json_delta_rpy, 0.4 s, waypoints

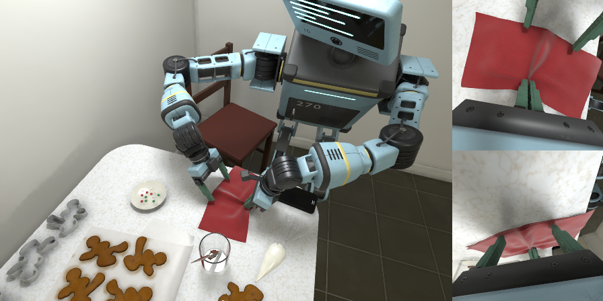R 524 -287 23, 10 52 -85, -98 22 2, 94. L 554 -176 16, 0 -41 -91, -100 2 0, 3. Camera 1030 -127 722, -68 -19 -70, -30 95 4

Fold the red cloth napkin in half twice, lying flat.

{"right": {"position": {"x": 2.4, "y": -0.6, "z": 0.3}, "rotation": {"roll": -2.5, "pitch": -0.2, "yaw": 1.5}, "grip": 0.80}, "left": {"position": {"x": -0.2, "y": 0.0, "z": -3.0}, "rotation": {"roll": 0.2, "pitch": 0.1, "yaw": 0.0}, "grip": 0.03}}
